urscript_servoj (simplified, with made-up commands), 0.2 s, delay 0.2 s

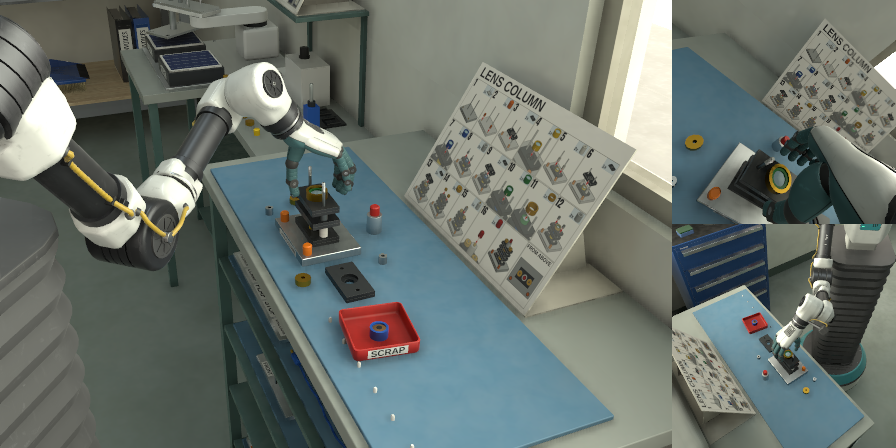R joints 30 1 81 -26 -85 46, 565 -319 986, 0 0 -100, 65 -76 0, 63, tips 15 8 125, 21 86 126, 4 86 125, -13 86 122, -28 88 109. Torso joints 459. Base. Camera -526 -709 1593, 82 27 -51, 31 -95 1
servoj([0.5182, 0.0256, 1.4071, -0.4539, -1.4769, 0.7998])
rq_move(88)
set_thumb([0.015, 0.008, 0.125])
set_index([0.021, 0.086, 0.126])
set_middle([0.004, 0.086, 0.125])
set_ring([-0.013, 0.086, 0.122])
set_little([-0.028, 0.088, 0.109])
set_torso([0.459])
set_base([0.000, 0.000, 0.0000])

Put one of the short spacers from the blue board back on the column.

servoj([0.5695, 0.0283, 1.4712, -0.4489, -1.5811, 0.7477])
rq_move(86)
set_ring([-0.012, 0.086, 0.122])
set_base([0.000, 0.000, -0.0004])
